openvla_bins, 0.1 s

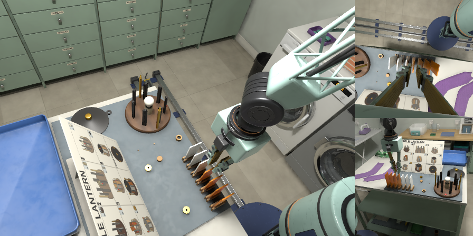R 126 148 758, -15 55 82, 48 77 -42, 18. Camera 1686, 15 -56 -82

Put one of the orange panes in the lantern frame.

128 129 130 128 128 128 26
